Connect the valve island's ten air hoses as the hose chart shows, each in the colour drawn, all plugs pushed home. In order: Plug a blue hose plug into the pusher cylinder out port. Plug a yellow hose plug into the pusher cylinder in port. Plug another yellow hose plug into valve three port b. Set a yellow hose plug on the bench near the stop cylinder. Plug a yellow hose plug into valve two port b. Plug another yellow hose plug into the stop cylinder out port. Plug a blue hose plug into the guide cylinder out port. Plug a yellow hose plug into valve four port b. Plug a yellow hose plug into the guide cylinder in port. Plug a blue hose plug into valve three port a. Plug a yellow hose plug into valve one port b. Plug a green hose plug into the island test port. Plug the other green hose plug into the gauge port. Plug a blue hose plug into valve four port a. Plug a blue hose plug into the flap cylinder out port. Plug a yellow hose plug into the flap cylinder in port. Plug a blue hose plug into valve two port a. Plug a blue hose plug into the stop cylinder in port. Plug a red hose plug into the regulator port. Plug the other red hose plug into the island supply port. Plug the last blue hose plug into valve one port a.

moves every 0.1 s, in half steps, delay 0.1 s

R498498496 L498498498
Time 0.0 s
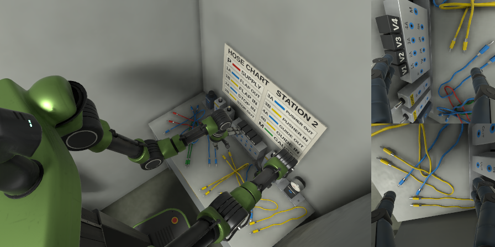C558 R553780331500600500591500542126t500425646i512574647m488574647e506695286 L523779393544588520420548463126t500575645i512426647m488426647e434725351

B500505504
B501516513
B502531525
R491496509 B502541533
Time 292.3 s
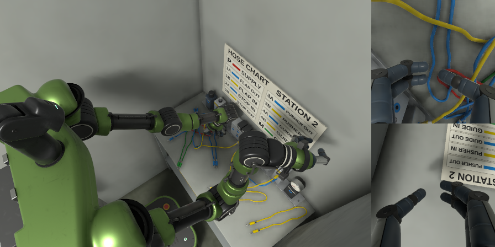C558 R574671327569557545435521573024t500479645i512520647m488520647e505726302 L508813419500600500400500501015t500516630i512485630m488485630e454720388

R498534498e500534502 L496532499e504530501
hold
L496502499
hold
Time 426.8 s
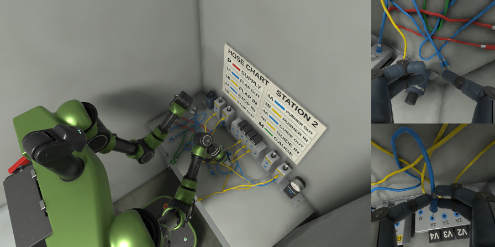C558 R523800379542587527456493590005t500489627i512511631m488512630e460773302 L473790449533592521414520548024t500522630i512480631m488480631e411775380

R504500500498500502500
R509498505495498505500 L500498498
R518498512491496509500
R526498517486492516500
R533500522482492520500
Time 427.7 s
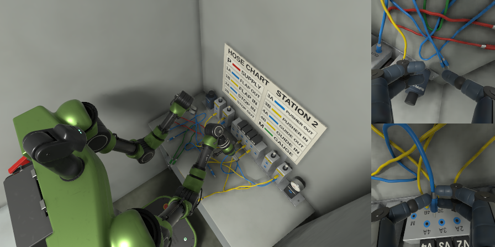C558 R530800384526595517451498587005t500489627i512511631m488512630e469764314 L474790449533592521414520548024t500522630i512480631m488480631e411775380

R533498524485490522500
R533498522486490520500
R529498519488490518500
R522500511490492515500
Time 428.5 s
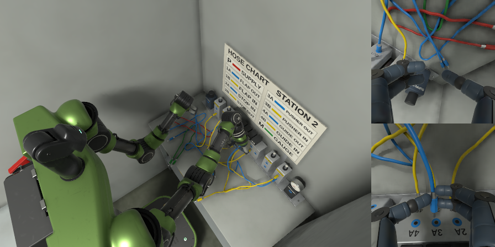C558 R539801391504600502443500582005t500489627i512511631m488512630e483746329 L474790449533592521414520548024t500522630i512480631m488480631e411775379

hold
hold
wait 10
R504494501500498502500
R509492505498496502500
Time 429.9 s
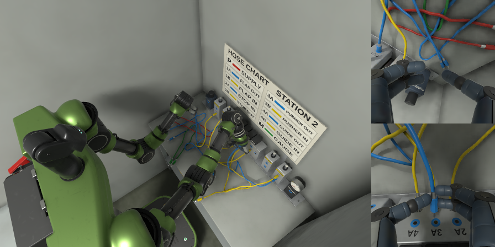C558 R539801391503600502443500582005t500489627i512511631m488512630e483745329 L474790449533592521414520548024t500522630i512480631m488480631e411775380

R511492507
R509498505
R509498505
R506498503
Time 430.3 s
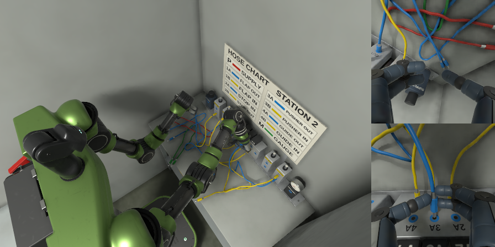C558 R541800393502600501441500581005t500489627i512511631m488512630e485742331 L474790449533592521414520548024t500522630i512480631m488480631e411775380

R506498501
R506496501
R506496501
R504498500
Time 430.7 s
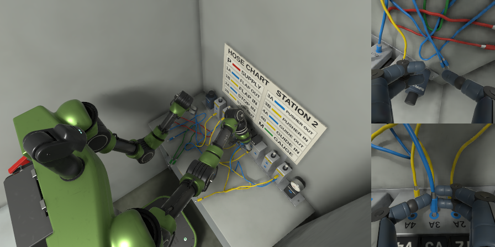C558 R543800394502600501441500581005t500489627i512511630m488512631e486739333 L474790449533592521414520548024t500522630i512480631m488480631e411775379

R502498498
hold
hold
Rt500512492i500489493m500488493
Rt500513492i500488493m500487493
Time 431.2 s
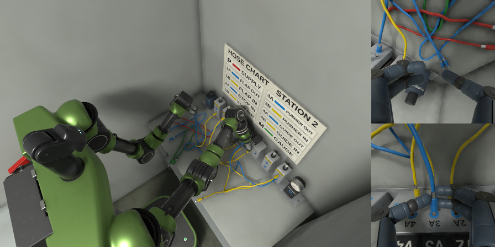C558 R543800394502600502441500581005t500489627i512511630m488512631e486739333 L473790449533592521414520548024t500522630i512480631m488480631e411775379

R504498498
R504498500t500513492
R506498501
R508498503
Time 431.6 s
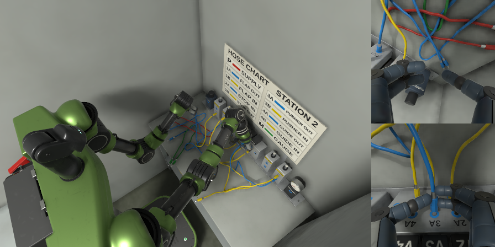C558 R543800394502600501441500581004t500490627i512511630m488512631e486738333 L473790449533592521414520548024t500522630i512480631m488480631e411775380

R508498503
R508498501
R508498501
R508496501
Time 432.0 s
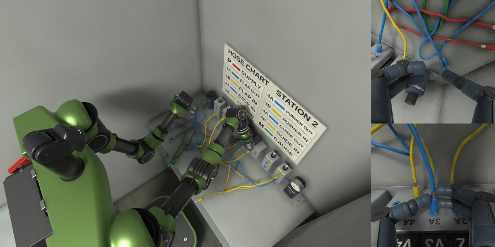C558 R544800395502600501441500581004t500490627i512511630m488512631e487736334 L473790449533592521414520548024t500522630i512480631m488480631e411775380

R508496503
R511496505
R513496504
R513496504
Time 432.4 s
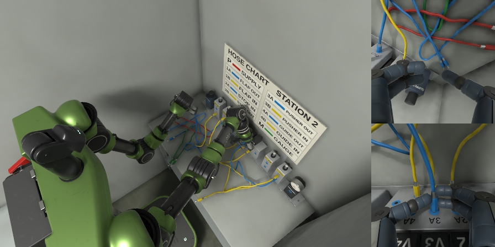C558 R545800395502600501441500581004t500490627i512511630m488512631e488734335 L473790449533592521414520548024t500522630i512480631m488480631e411775380

hold
hold
hold
hold
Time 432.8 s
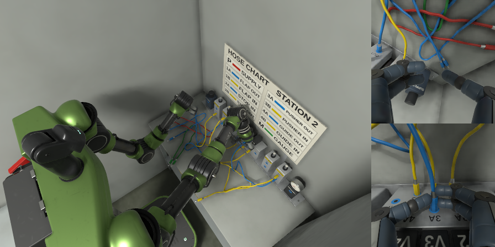C558 R546800395502600501441500581004t500490627i512511630m488512631e489733336 L473790449533592521414520548024t500522630i512480631m488480631e411775380

R502496498
R500496496
R497498494
R495498495
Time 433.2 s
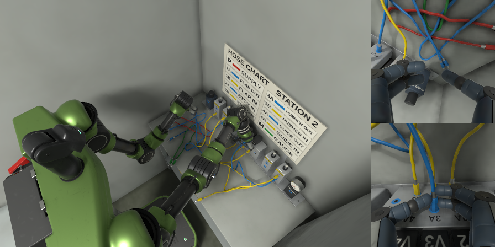C558 R545800395502600502441500581004t500490627i512511630m488512631e488734335 L474790449533592521414520548024t500522630i512480631m488480631e411775380

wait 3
R497498494
Rm500487492
Rt500508495i500492495m500491494
Rt500499500i500499498m500498497
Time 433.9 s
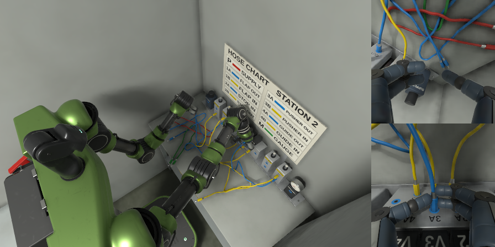C558 R545800395502600502441500581005t500490627i512511630m488512631e488735335 L474790449533592521414520548024t500522630i512480631m488480631e411775380

Rt500493502i500505500m500504499
Rt500492503i500505500m500504500
R498498496t500493503i500505500m500504500
Rt500497502
Ri500501500m500501500
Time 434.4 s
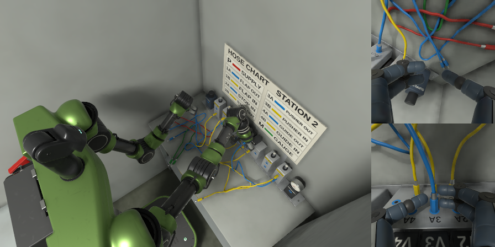C558 R545800395502600502441500581016t500483629i512516630m488516630e488735335 L473790449533592521414520548024t500522630i512480631m488480631e411775379

Rt500501500
Rm500499500
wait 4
R499498494
R499496494
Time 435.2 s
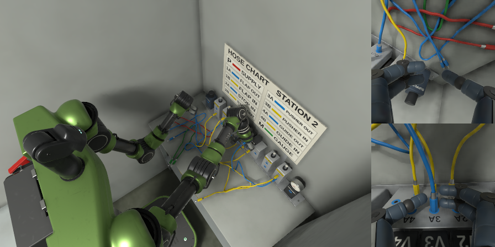C558 R545800395502600502441500581017t500482630i512517630m488516630e488735335 L474790449533592521414520548024t500522630i512480631m488480631e411775379

hold
hold
hold
R497492494
R495486493
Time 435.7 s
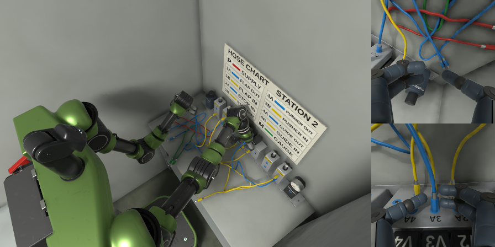C558 R545800395502600502441500581017t500482630i512517630m488516630e488735335 L474790449533592521414520548024t500522630i512480631m488480631e411775379

R491478493502500498500
R489474491504500498500
R489472491504500498500
R491474493
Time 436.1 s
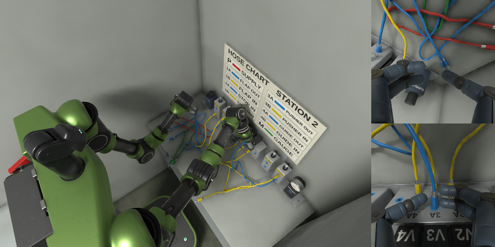C558 R544797394503600502441500581017t500482630i512517630m488516630e486739333 L474790449533592521414520548024t500522630i512480631m488480631e411775379

R493482495502500498500
R496488497
hold
R498494496
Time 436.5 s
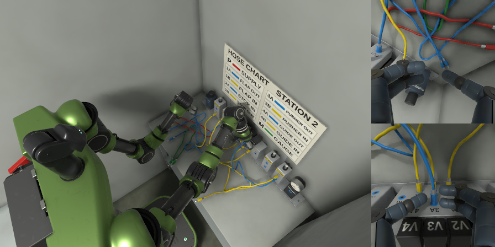C558 R543793394505600504441500581017t500482630i512517630m488516630e485742331 L474790449533592521414520548024t500522630i512480631m488480631e411775379

hold
hold
hold
hold
R500490498e502484504 L500488498e502490500
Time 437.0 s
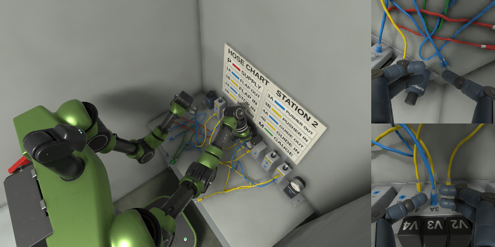C558 R543793394505600504441500581017t500482630i512517630m488516630e485742331 L474790449533592521414520548024t500522630i512480631m488480631e411775379

R500472498e502468504 L500472498e502472500
R500454498e502452504 L500452498e502456502
R498442496e502446502 L500442496e504448503
R498438496e502444502 L498436496e504448503
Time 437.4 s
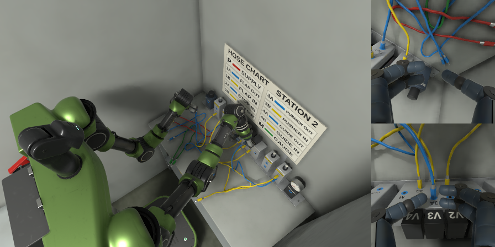C558 R543788394505600504441500581017t500482630i512517630m488516630e485738332 L474785449533592521414520548024t500522630i512480631m488480631e411771380

R500442496e502446502 L500442496e504448503
R500450496e502446502 L500450498e502450502
R500466496e502452502 L500466498e498456498
hold
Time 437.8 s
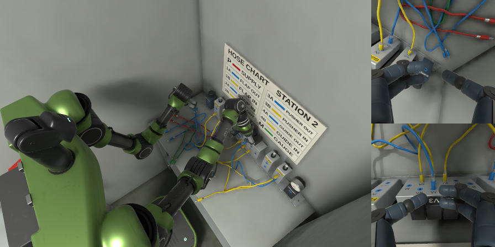C558 R543778394505600504441500581017t500482630i512517630m488516630e485729332 L474775449533592521414520548024t500522630i512480631m488480631e412762380

hold
hold
hold
hold
R502496488503502496500 L501498492503496494500
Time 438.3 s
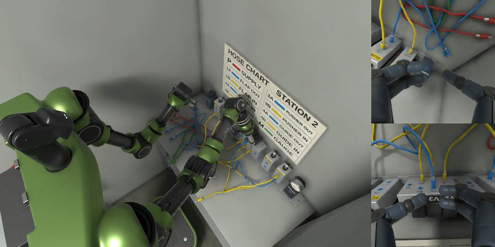C558 R543777394505600504441500581017t500482630i512517630m488516630e485726331 L474774449533592521414520548024t500522630i512480631m488480631e411759379

R505494473505504491500t500499499i500501500m500501500 L500498488506494487500
R513492446508510487500 L501500478509490477500
R520488421510514485500t500498500i500502500m500502500 L504500471510486468500
R527488406512516484500 L505502463508480465500
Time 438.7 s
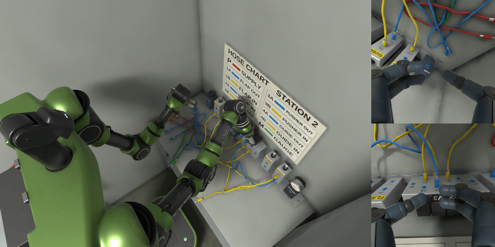C558 R544776390509599506443500582018t500482629i512517630m488517630e483731327 L474774448538589525414524545024t500522630i512480631m488480631e408760377

R526486404514516484500t500498500m500502500 L509502461504478465500
R528486404514516484500 L513502456498474470500
R527484406514516486500i500501500m500502500 L514504452491470473500
R524486414511516489500t500499500m500501500 L518506447487468473500
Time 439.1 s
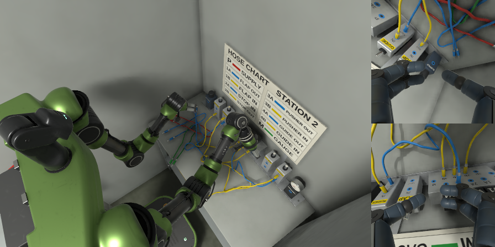C558 R549774373520597514452498588022t500480629i512519630m488519630e480744314 L476775441552579534416541535025t500522630i512480631m488480631e400763370

R519486429509514491500 L518508447485468474500
R515490446507510495500 L518510447483470474500
R511494462504506498500 L516510450483472474500
R505496477 L518512449481472474500
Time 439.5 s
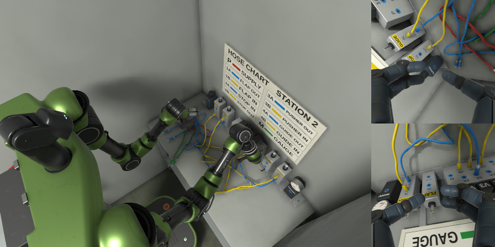C558 R553771359527594518460494591023t500479629i512519630m488520631e479750304 L480776431558572538420559511025t500522630i512480631m488480631e396764365

L520514451479472474500
L520516451477470477500
L520516451475470479500
L520516451473472481500
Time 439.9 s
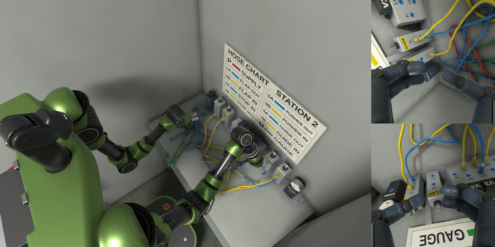C558 R554771357528594518460494592023t500479629i512520630m488520631e479750303 L483779424561568540428569491025t500522630i512480631m488480631e394764363

L520516453474472483500
L523516455472472485500
L523516455470470488500
L521516455468470490500
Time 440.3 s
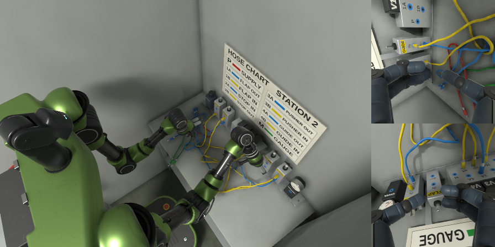C558 R554771357528594518460494592023t500479629i512520630m488520631e479750303 L487782415561568540440573467025t500522630i512480631m488480631e393764362

L519516455469472492500
L519518457469472496500
L519520461468472498500
L520522463468472502500
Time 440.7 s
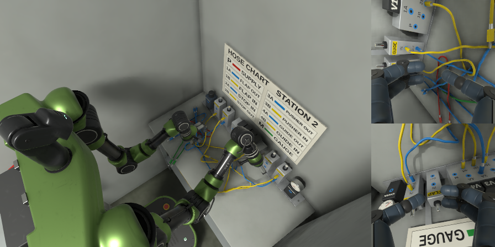C558 R554771357528594518460494592023t500479629i512520630m488520631e479750304 L491785407557573538452567443025t500522630i512480631m488480631e394764362

L518524468468472504500
L518524468468470506500
L516526470469470508500
L518526469469470510500
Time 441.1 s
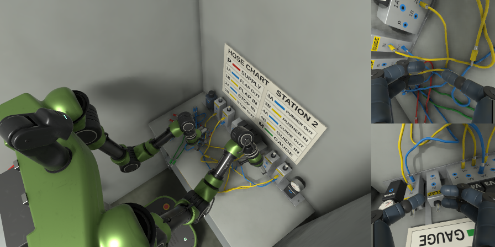C558 R554771357528594518460494592023t500479629i512520630m488520631e479750304 L494790401549581532463552423025t500522630i512480631m488480631e399764364

L518526469471470512500
L518528469471470512500
L519530471473470513500
L519530471473468513500
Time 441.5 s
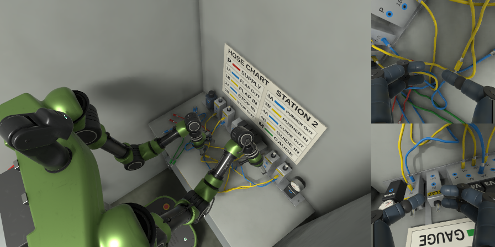C558 R554771357528594518460494592023t500479629i512520630m488520631e479750303 L497795395537590525477535409025t500522630i512480631m488480631e404763366

L519530471475468513500
L517528476479470511500
L513524478483476510500
L510518485489482507500
